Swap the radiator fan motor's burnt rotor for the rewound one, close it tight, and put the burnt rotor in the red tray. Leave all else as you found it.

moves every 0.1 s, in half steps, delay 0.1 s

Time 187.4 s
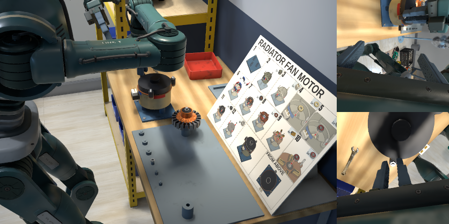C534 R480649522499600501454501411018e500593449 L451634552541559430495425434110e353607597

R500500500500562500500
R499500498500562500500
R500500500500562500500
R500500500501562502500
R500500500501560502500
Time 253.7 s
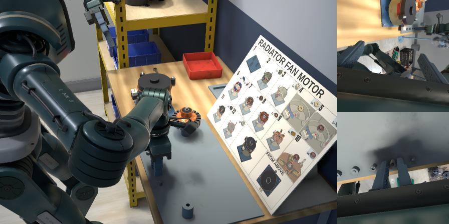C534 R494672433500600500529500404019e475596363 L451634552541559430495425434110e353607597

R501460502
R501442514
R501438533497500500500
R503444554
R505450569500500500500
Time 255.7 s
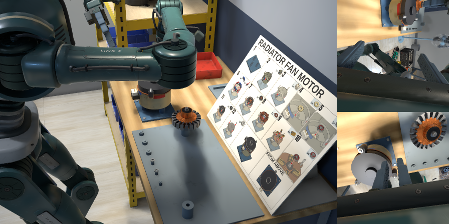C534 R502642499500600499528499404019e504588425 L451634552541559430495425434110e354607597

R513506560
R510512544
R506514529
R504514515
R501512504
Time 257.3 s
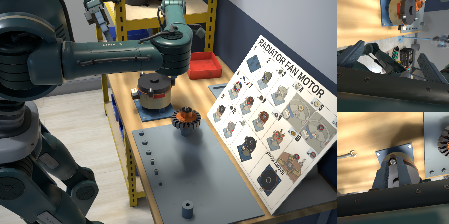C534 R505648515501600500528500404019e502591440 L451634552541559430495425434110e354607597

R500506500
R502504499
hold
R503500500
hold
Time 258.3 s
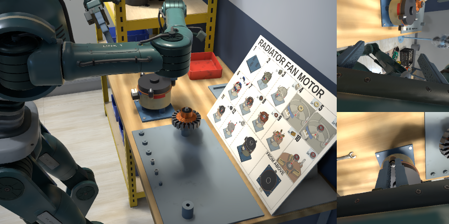C534 R505649515500600500527500404011e502591440 L451634552541559430495425434110e354607597

R500500500500500500496
hold
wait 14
R500500500500496500500
R500500500500484500500
R500500500500472500500
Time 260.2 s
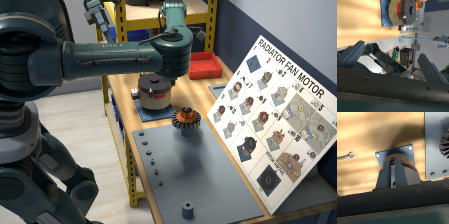C534 R505649515500600500528500404010e502591440 L451634552541559430495425434110e354607597

R500500500500468500500
R500500500500468500500
R500500500500470500500
R500500500500470500500
R500500500498468501500
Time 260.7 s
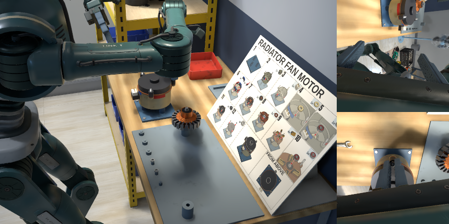C534 R505649515501600500553500415010e502591440 L451634552541559430495425434110e354607597

R500500500498468501500
R500500500500470500500
R500500500500470500500
R500500500500470500500
R500500500500474500500
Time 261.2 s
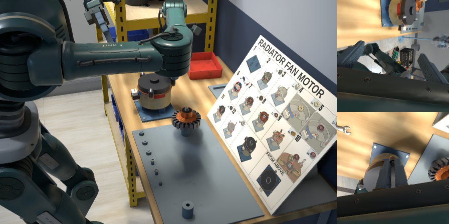C534 R505649515500600500576500434010e502591440 L451634552541559430495425434110e354607597

R500500500500486500500
R500500500500496500500
hold
hold
R500500500500500500515
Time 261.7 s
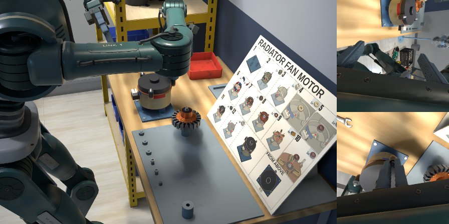C534 R505649515500600500583500444010e502591440 L451634552541559430495425434110e354607597

R500500500500500500507
hold
hold
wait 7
R500500500500510500500
R500500500500534500500
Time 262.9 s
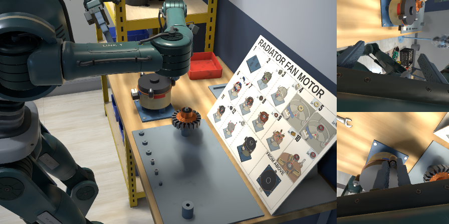C534 R505649515500600500582500443017e502591440 L451634552541559430495425434110e354607597

R500500500500554500500
R500500500500560500500
R500500500500562500500
R500500500500564500500
R500500500500562500500
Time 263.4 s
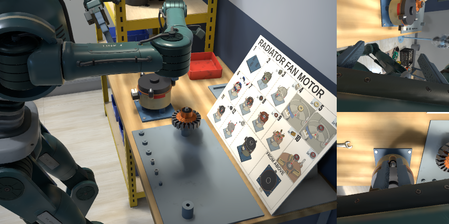C534 R505649515500600500545500410017e502591440 L451634552541559430495425434110e354607597

R500500500500560500500
R500500500502562499500
R500500500502562499500
R500500500500562500500
R500500500500562500500
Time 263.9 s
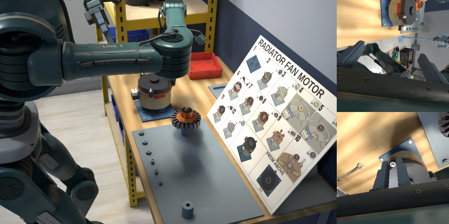C534 R505649515500600500489500401017e502592440 L451634552541559430495425434110e354607597

R498500501500562500500
R500500500500562500500
R500500500500562500500
R500500500500562500500
R500500500500562500500
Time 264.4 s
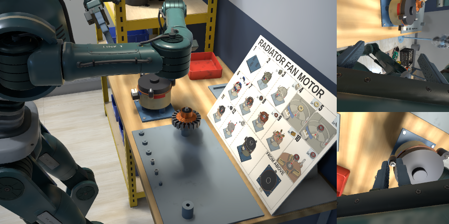C534 R505649515500600500436500424017e502592440 L451634552541559430495425434110e354607597

R500500500500562500500
R500500500500562500500
R500500500500562500500
R500500500500562500500
R500500500500562500500
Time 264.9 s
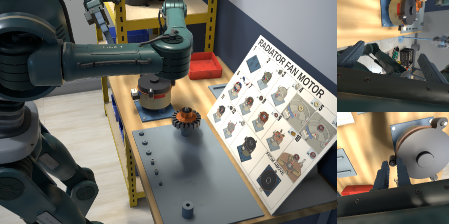C534 R505649515500600500404500471017e502593440 L451634552541559430495425434110e354607597

R500500500500562500500
R500500500500562500500
R500500500499562498500
R500500500499562498500
R500500500500562500500
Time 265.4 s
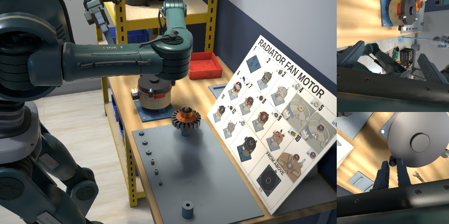C534 R505649515500600499404500529017e502593440 L451634552541559430495425434110e354607597

R500500500500552500500
R500500500500530500500
R500500500
hold
hold
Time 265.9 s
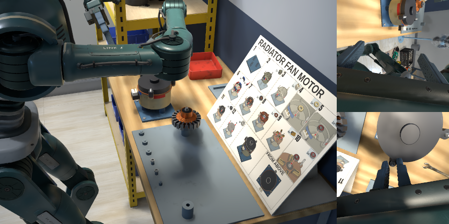C534 R505649515500600499417500556017e502593440 L451634552541559430495425434110e354607597

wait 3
R500500500500500500493
hold
R500500500500500500495
hold
hold
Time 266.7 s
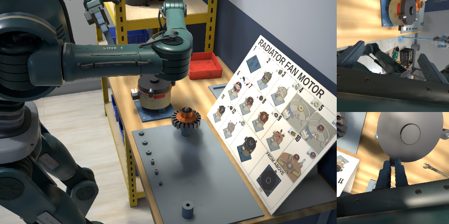C534 R505649515500600499417500556010e502593440 L451634552541559430495425434110e354607597

R500500500500500500496
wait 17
R500500500500488500500
R500500500500456500500
R500500500500430500500
R500500500500422500500
R500500500500420500500
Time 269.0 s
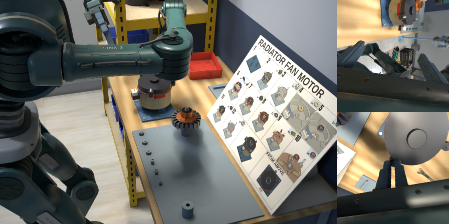C534 R505649515500600499405500530010e502593440 L451634552541559430495425434110e354607597

R500500500500420500500
R500500500500420500500
R500500500500420500500
R500500500500418500500
R500500500500418500500
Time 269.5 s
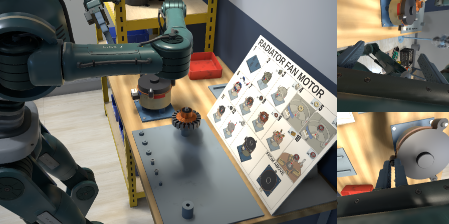C534 R505649515501600500409500458010e502592440 L451634552541559430495425434110e354607597

R500500500500420500500
R500500500498420501500
R500500500498420501500
R500500500500420500500
R500500500500420500500
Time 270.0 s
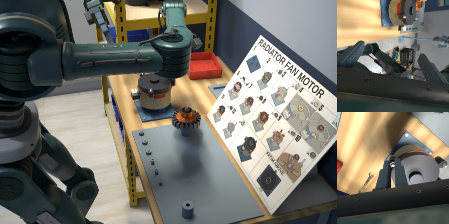C534 R505649515500600499463500407010e502592440 L451634552541559430495425434110e354607597

R500500500500420500500
R500500500500420500500
R500500500500420500500
R500500500498420501500
R500500500498420501500
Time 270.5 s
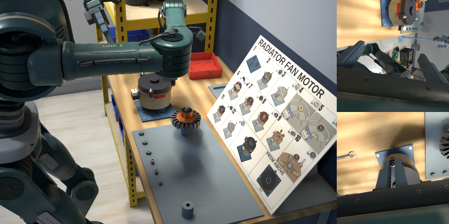C534 R505649515500600500535500406010e502591440 L451634552541559430495425434110e354607597

R500500500500420500500
R500500500500432500500
R500500500500464500500
R500500500500488500500
hold
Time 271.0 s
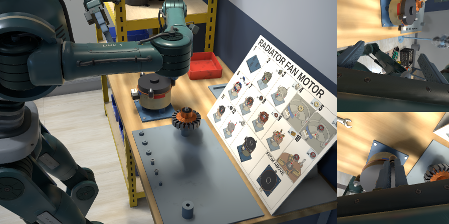C534 R505649515500600500583500444010e502591440 L451634552541559430495425434110e354607597

hold
hold
hold
R500498500
hold
R500496500
hold
R500500500
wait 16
R500500500500500500514
R500500500500500500508
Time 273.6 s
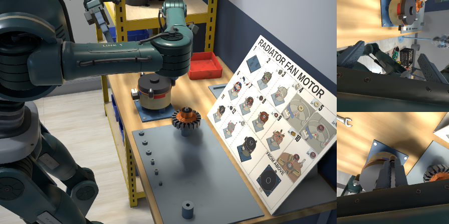C534 R505649515500600500583500444010e502591440 L451634552541559430495425434110e354607597

hold
hold
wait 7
R500500500500508500500
R500500500500530500500
R500500500500552500500
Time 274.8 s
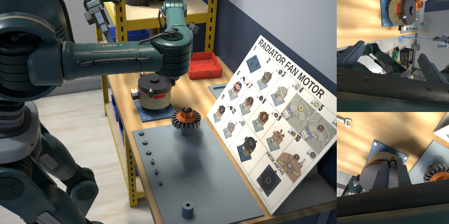C534 R505649515500600500582500443018e502591440 L451634552541559430495425434110e354607597

R500500500500562500500
R500500500500562500500
R500500500500562500500
R500500500500562500500
R500500500500562500500
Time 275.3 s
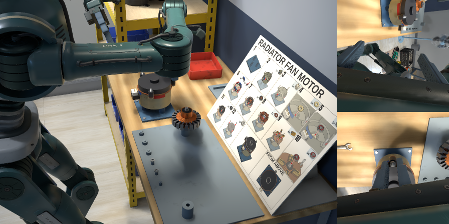C534 R505649515500600500541500409018e502591440 L451634552541559430495425434110e354607597

R500500500500562500500
R501500502502562499500
R501500502502562499500
R500500500500562500500
R500500500500562500500
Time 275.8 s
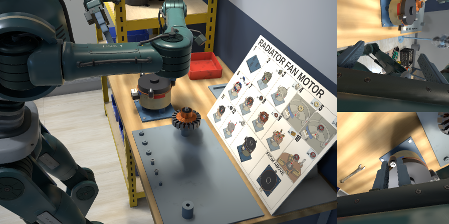C534 R505649515500600500484500401018e502592440 L451634552541559430495425434110e354607597

R500500500500562500500
R500500500500562500500
R500500500500562500500
R500500500500562500500
R499500498500562500500
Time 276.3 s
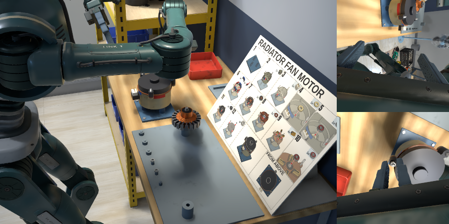C534 R505649515500600500432500426018e502592440 L451634552541559430495425434110e354607597

R499500498500564500500
R500500500500562500500
R500500503500562500500
R498500501500562500500
R500500500500560500500
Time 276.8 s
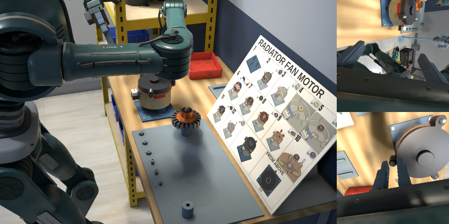C534 R505649515500600500403500476018e502593440 L451634552541559430495425434110e354607597

R502500499500562500500
R502500499500562500500
R499500498499562498500
R499500498499562498500
R500500500500554500500
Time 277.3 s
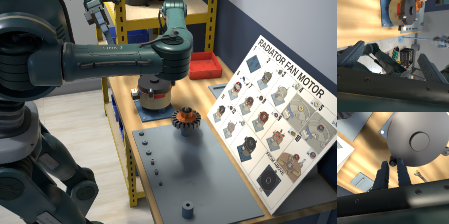C534 R505649515500600499406500533018e502593440 L451634552541559430495425434110e354607597

R500500500500532500500
hold
hold
hold
R501500502
hold
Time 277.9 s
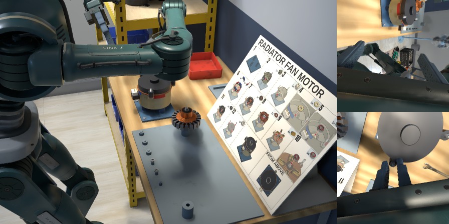C534 R505649515500600499417501556018e502593440 L451634552541559430495425434110e354607597

hold
R500500500500500500492
hold
hold
R500500500500500500496
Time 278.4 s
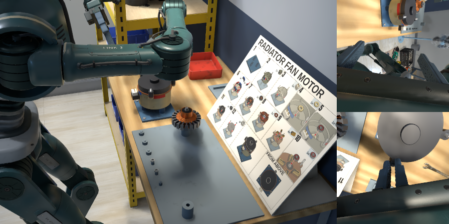C534 R505649515500600499417501556010e502593440 L451634552541559430495425434110e354607597

hold
R500500500500500500496
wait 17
R500500500500490500500
R500500500500460500500
R500500500500432500500
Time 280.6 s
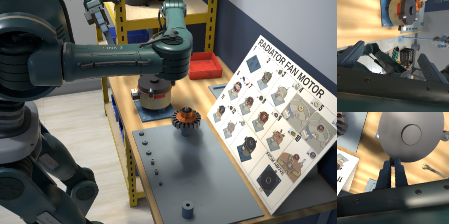C534 R505649515500600499413501550010e502593440 L451634552541559430495425434110e354607597

R500500500500422500500
R500500500500420500500
R500500500501420502500
R500500500501420502500
R500500500500420500500
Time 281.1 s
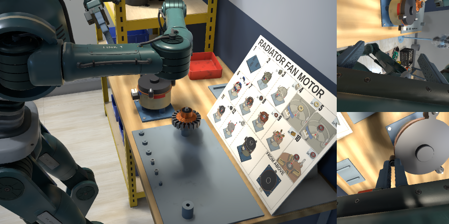C534 R505649515500600500402500480010e502593440 L451634552541559430495425434110e354607597

R500500500500420500500
R500500500500420500500
R500500500500420500500
R500500500500420500500
R500500500500420500500
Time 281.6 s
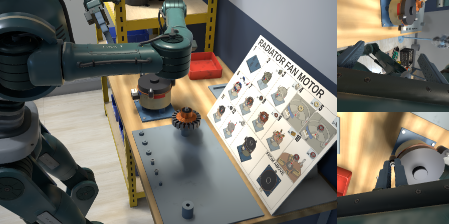C534 R505649515500600500442500418010e502592440 L451634552541559430495425434110e354607597

R500500500500420500500
R500500500500420500500
R500500500500420500500
R500500500500420500500
R500500500500420500500
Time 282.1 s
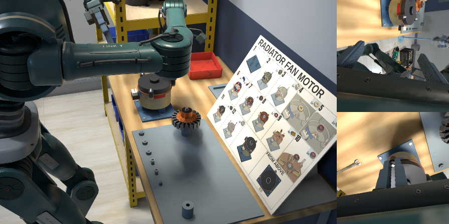C534 R505649515500600500513500401010e503592440 L451634552541559430495425434110e354607597

R500500500499420498500
R500500500499420498500
R500500500498420501500
R500500500498432501500
R500500500500460500500
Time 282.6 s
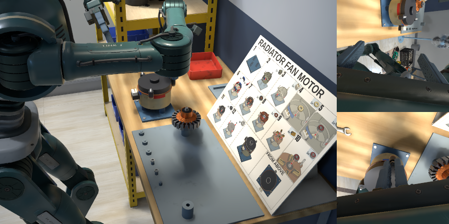C534 R505649515500600500576500435010e502591440 L451634552541559430495425434110e354607597

hold
hold
R500500500500500500500
hold
R500498500
hold
R502496499
hold
R500500500
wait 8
R500500500
hold
hold
hold
hold
hold
hold
hold
R500500500500500500514
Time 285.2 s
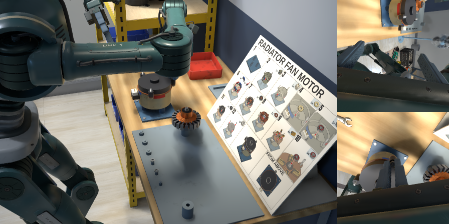C534 R505649515500600500583500444010e502591440 L451634552541559430495425434110e354607597

R500500500500500500508
hold
hold
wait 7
R500500500500508500500
R500500500500530500500
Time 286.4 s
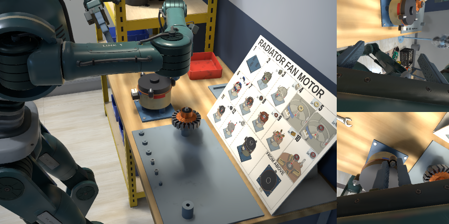C534 R505649515500600500583500444018e502591440 L451634552541559430495425434110e354607597

R500500500500552500500
R500500500500562500500
R500500500500562500500
R501500502500562500500
R500500503500562500500
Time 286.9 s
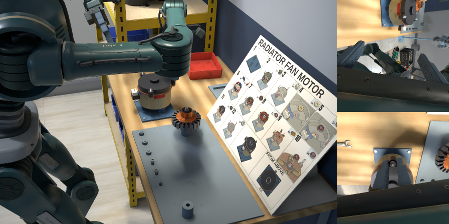C534 R505649515500600500546500411018e502591440 L451634552541559430495425434110e354607597

R498500501500562500500
R500500500502562499500
R500500500502562499500
R500500500500562500500
R500500500500564500500
